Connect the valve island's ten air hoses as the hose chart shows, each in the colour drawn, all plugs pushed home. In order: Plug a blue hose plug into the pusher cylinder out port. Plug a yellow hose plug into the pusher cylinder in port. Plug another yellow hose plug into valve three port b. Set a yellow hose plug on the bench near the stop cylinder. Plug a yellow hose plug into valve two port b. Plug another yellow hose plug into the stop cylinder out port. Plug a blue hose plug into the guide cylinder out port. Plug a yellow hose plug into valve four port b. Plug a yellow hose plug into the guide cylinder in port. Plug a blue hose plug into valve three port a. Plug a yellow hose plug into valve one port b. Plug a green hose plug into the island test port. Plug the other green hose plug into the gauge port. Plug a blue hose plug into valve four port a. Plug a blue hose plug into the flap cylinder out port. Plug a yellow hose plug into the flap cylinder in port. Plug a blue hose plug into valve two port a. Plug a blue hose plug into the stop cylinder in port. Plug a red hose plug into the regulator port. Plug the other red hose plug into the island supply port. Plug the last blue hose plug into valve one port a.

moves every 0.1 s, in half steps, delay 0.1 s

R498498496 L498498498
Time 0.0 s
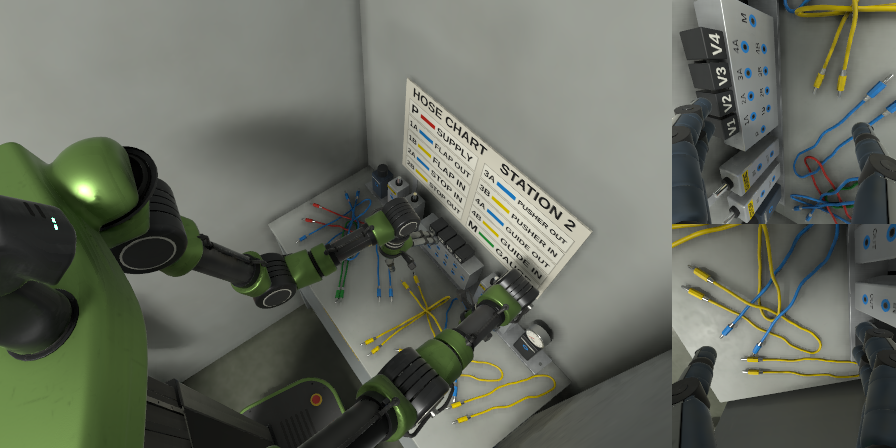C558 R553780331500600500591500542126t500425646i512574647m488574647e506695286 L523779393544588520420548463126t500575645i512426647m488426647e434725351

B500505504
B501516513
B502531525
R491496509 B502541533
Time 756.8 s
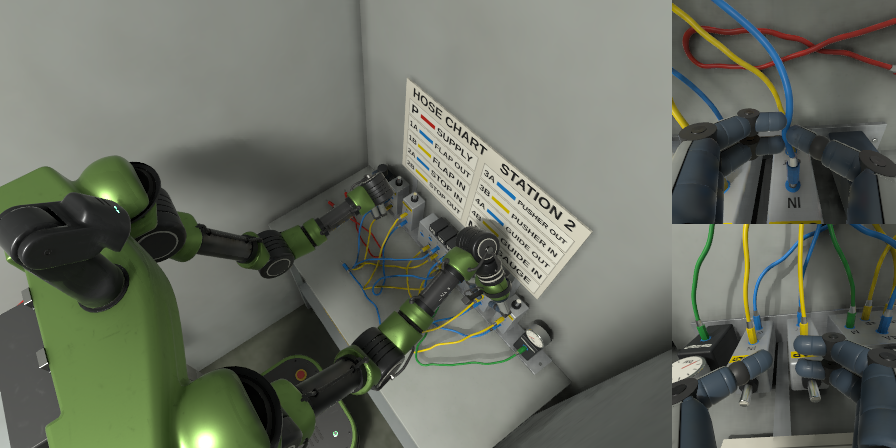C558 R568778355507600505446500584018t500482630i512516631m488517631e492739309 L499800446510599504461500592000t500511630i512493631m488494631e426751383

L511498511502488498500t500506500i500492499m500491500
L516498514502484498500t500505500i500495499m500494500
L516500514502482498500t500507500i500494499m500494500
L516500512502484498500t500503500m500497500
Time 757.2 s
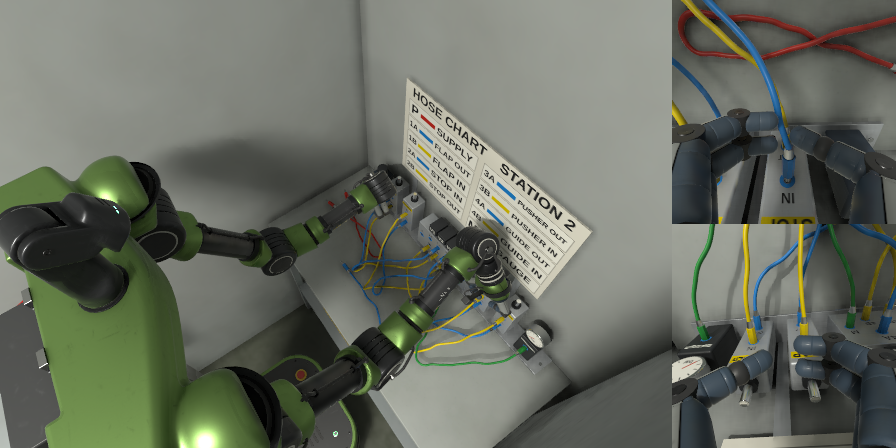C558 R568778355507600505446500584018t500482630i512516631m488517631e492739309 L501800448511599506455500589011t500515629i512486631m488487630e428749384

R498498498 L513498510502486498500t500501500i500498500
L515496510502490498500i500501500
L515496510
L513498510
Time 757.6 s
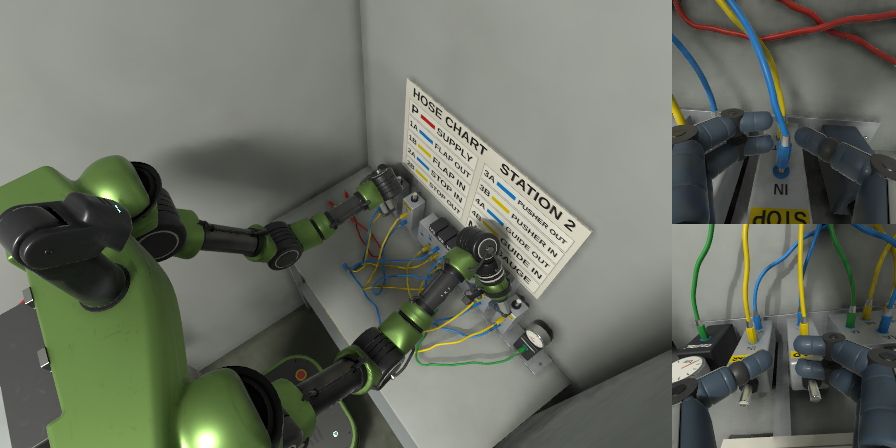C558 R568778355507600505446500584018t500482630i512516631m488517631e492739309 L504801450511599507447500585017t500517629i512483630m488484630e432746386

L509498507500498500500
hold
hold
hold
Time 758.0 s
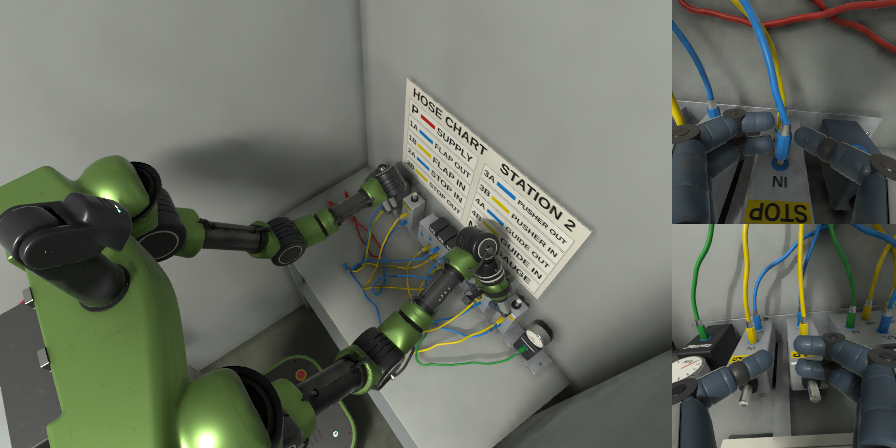C558 R568778355507600505446500584018t500482630i512516631m488517631e492739309 L506801452511599508446500584016t500517629i512484630m488484630e435744388

L498496498500506500500
L498498496500510500500t500496500i500504500m500504500
Lm500505500
Lt500496500i500505500
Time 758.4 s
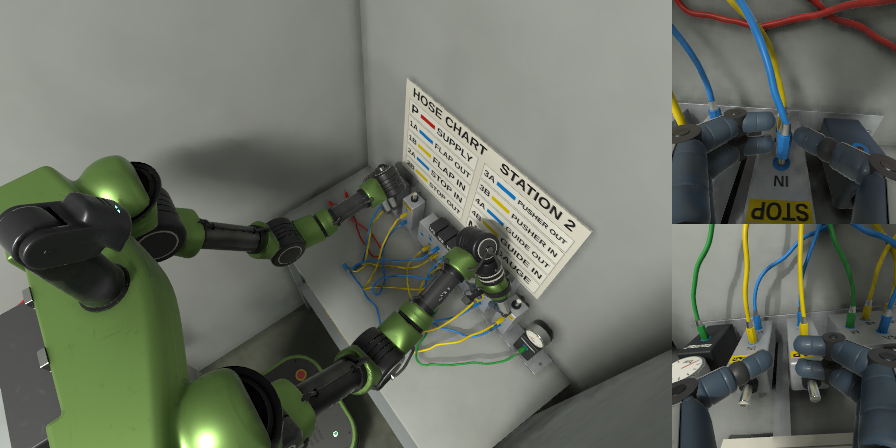C558 R568778355507600505446500584018t500482630i512516631m488517631e492739309 L506801452511599507449500586013t500516629i512485630m488486630e434744388

L498498498t500495500i500505500m500502500
Lt500501500i500505500m500499500
Lt500501500i500502500
Lt500493495i500505497m500506497
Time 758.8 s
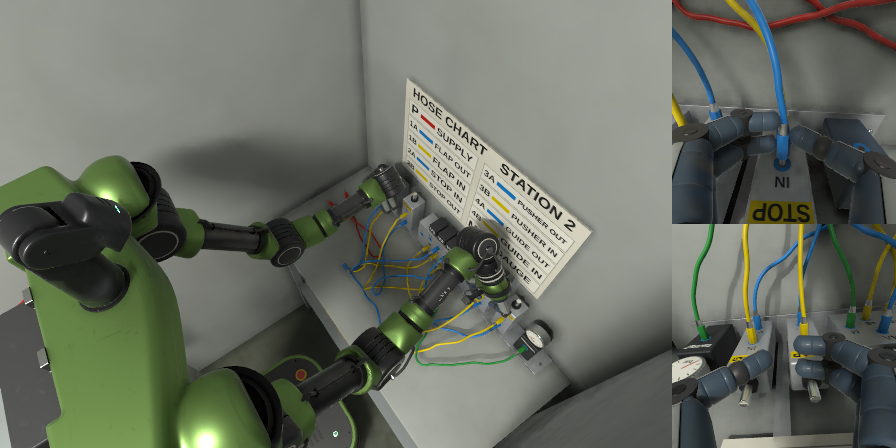C558 R568778355507600505446500584018t500482630i512516631m488517631e492739309 L506801452512599507449500586009t500514630i512489631m488487631e434745387

Lt500485491i500509494m500511494
Lt500481487i500513492m500515492
Lt500483488
Lm500513493
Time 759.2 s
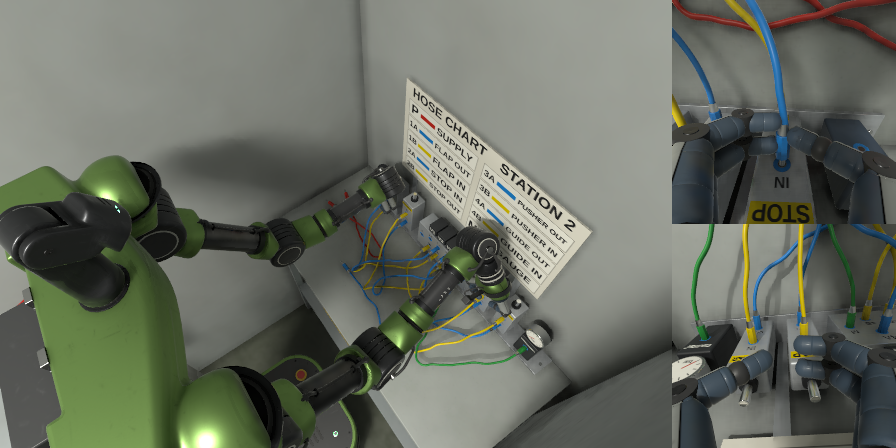C558 R568778355507600505446500584018t500482630i512516631m488517631e492739309 L506801452512599507449500586004t500511628i512490630m488489630e434745387

hold
L498496500498502502500t500485490
L498492500493504511500
L498490500492504513500
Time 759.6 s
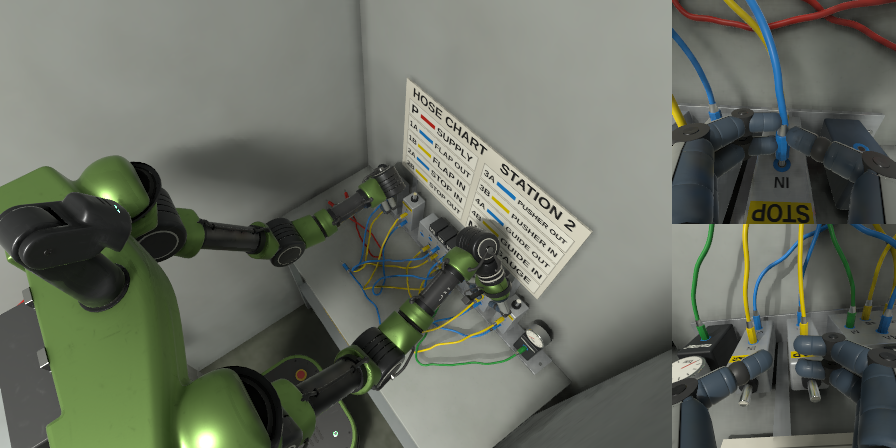C558 R568778355507600505446500584018t500482630i512516631m488517631e492739309 L506800452509599505450500587004t500510627i512490630m488488630e435744388

L500492502
L502496504
L506496503
L506496503500500500500
